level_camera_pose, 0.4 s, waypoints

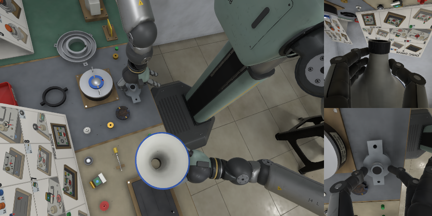R 35 724 351, 0 100 1, 94 0 35, 42, tips 0 -31 145, 23 101 131, 0 28 146, -23 97 134. L 110 592 57, -99 12 10, -10 -3 -99, 38, tips 0 29 145, 23 -25 146, 0 -26 146, -23 -33 146. Base. Camera 766, 19 92 35, 98 -20 0
R509681338500600501594500535042t500500500i500500500m500500500r500500500 L527648264401512510490497401038t500500500i500500500m500500500r500500500 B500500500

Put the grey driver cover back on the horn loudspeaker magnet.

R509681338500600500594500535035t500505500i500502498m500496500r500506495 L527648264401512510490497401023t500490498i500504499m500508498r500505499
